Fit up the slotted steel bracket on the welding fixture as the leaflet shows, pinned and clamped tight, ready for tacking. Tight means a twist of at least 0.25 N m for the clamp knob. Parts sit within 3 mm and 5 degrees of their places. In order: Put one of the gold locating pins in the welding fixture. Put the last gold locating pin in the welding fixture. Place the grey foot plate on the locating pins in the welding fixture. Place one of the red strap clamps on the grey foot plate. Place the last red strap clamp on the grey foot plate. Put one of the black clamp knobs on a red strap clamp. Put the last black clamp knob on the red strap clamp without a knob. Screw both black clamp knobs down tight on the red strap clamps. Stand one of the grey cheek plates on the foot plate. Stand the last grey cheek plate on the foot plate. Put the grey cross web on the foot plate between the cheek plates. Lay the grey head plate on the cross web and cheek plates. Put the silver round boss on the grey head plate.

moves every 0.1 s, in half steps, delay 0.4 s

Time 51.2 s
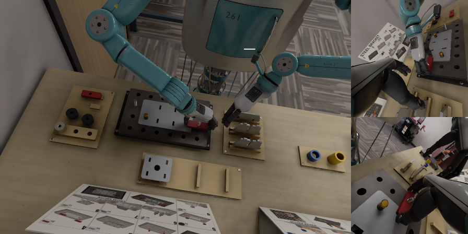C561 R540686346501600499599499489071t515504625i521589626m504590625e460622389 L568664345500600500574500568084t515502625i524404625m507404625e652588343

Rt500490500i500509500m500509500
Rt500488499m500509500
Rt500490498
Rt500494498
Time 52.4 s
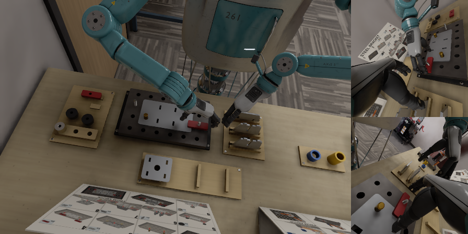C561 R538678346501600499599499487096t515489623i522601626m504601625e458620389 L568664345500600500574500568084t515502625i524404625m507404625e652587343

R387496538502560501500
R389500534500560500500
R388502532500560500500
R385500533502562501500
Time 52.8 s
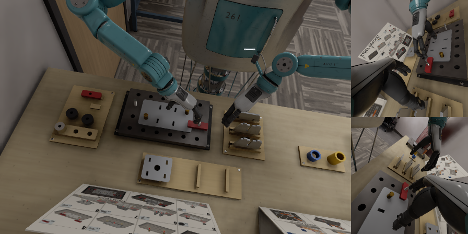C561 R521675352501600499590499456093t515492624i522601626m504601625e446613403 L568664345500600500574500568084t515502625i524404625m507404625e652588343

R386500535502562501500
R389500534502562501500
R387502533500560500500
R379506530500558500500
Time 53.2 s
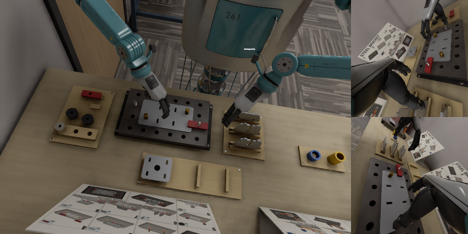C561 R497674359501600499563499422093t515493624i522601626m504601625e436600424 L568664345500600500574500568084t515502625i524404625m507404625e652588343

R378514530500552500500e504458536
R382522529500542500500
R390534531500532500500
R396544531502526501500
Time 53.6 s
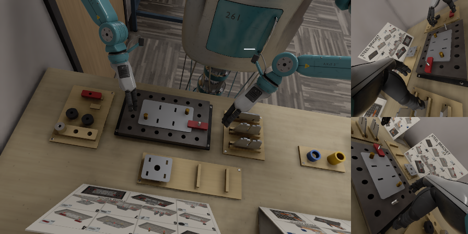C561 R473674366500600499524499403093t515493624i522601626m504601625e434583436 L568664345500600500574500568084t515502625i524404625m507404625e652588343

R411542526502520501500
R434530518500512500500
R459518511500508500500
R479510504
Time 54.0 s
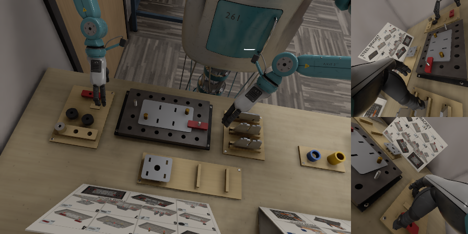C561 R449680373500600500496500400093t515493624i522601626m504601625e435577442 L568664345500600500574500568084t515502625i524404625m507404625e652588343

R493504501
hold
R499500502
hold
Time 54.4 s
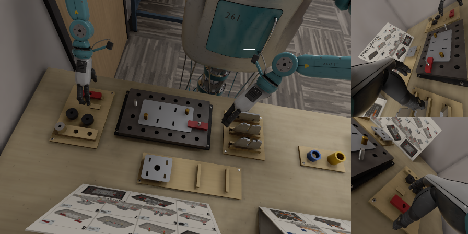C561 R437686376501600500487500401093t515493624i522601626m504601625e435580443 L568664345500600500574500568084t515502625i524404625m507404625e652588343

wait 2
R497514501t500506500i500495500m500495500
R496526505499500502500t500512500i500489500m500489500
R497530503t500512500i500490500m500488500
R497524501t500511500i500490500m500488500
R500514500t500512500i500490500m500488500
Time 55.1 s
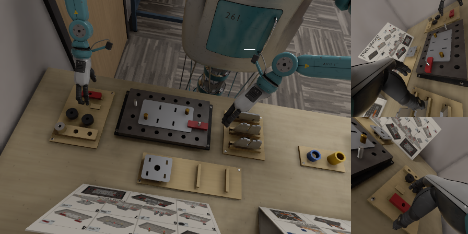C561 R436686376500600500487500401093t515493624i522601626m504601625e435580443 L568664345500600500574500568084t515502625i524404625m507404625e652588343

Rt500511500i500490500m500488500
Rt500504500i500492500m500495500
Rt500502500m500496500
hold
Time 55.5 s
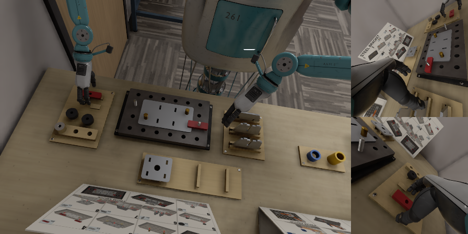C561 R435691377500600500487500401067t515506624i521588626m504588625e435584441 L568664345500600500574500568084t515502625i524404625m507404625e652588343

Rt501510499i499493499m500495499
Rt500504500i500493500m500495500
Rt500507500i500489500m500491500
Rt499510500i500488500m500489500
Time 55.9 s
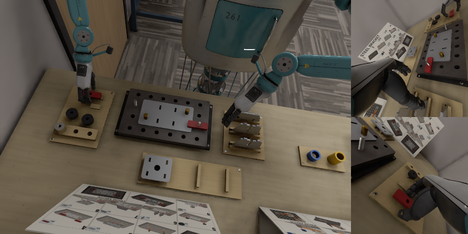C561 R435692377500600500487500401048t515515625i521577626m504578625e435584441 L568664345500600500574500568084t515502625i524404625m507404625e652588343

Rt500511500i500493500m500489500
Rt500510500i500499499m500495500
Rt500503499i500495498m500499499
Rt501509497i500490497m501497498
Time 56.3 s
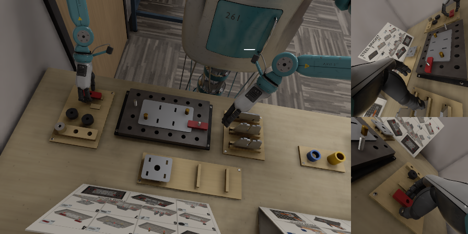C561 R435692377500600500487500401034t515521624i521569626m504571625e435584441 L568664345500600500574500568084t515502625i524404625m507404625e652588343

Rt501514495i499486496m501495497
Rt502516495i499488497
Ri499488497m500495499
R500490500m500495499
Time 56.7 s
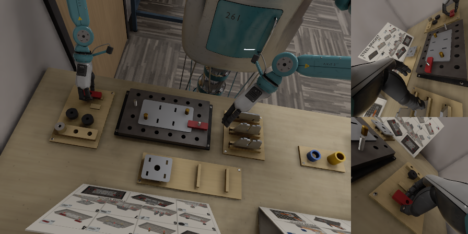C561 R435692377500600500487500401023t515527625i521564625m504565626e435584441 L568664345500600500574500568084t515502625i524404625m507404625e652588343

R500474500
R500460500t502516496m500495498
R502454501
R500460500
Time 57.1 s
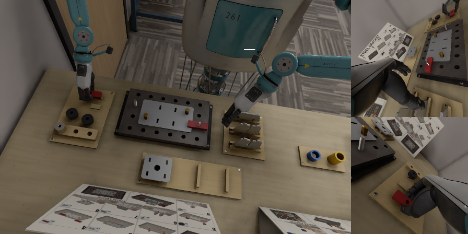C561 R435692377500600500487500401021t515527624i521562626m504564625e435584441 L568664345500600500574500568084t515502625i524404625m507404625e652588343

R499476502
hold
hold
R500498500
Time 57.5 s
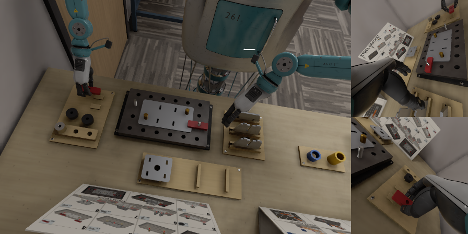C561 R436684377499600500487500401021t515527624i521562626m504563625e435579444 L568664345500600500574500568084t515502625i524404625m507404625e652588343

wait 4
R512474498
R530452495
R566458486
R600478478
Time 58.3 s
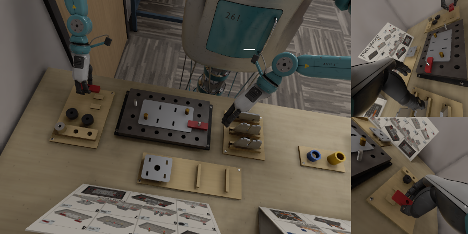C561 R435682377500600500487500401021t515527624i521562626m504563625e436577445 L568664345500600500574500568084t515502625i524404625m507404625e652588343

R618492471
R624498467
R621500468501498498500
R612502470
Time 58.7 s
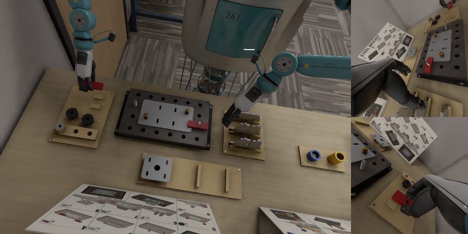C561 R442675376499600500487500401021t515527624i521562626m504563625e436571445 L568664345500600500574500568084t515502625i524404625m507404625e652588343

R583508478
R554512485
R529508492
R515504495
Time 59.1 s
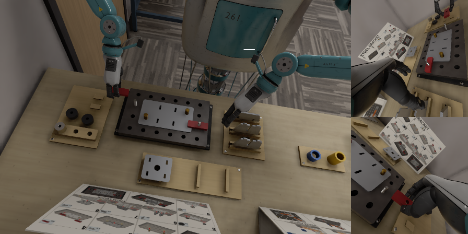C561 R467674370500600500487500401021t515527624i521562626m504563625e435581438 L568664345500600500574500568084t515502625i524404625m507404625e652588343

hold
hold
hold
hold
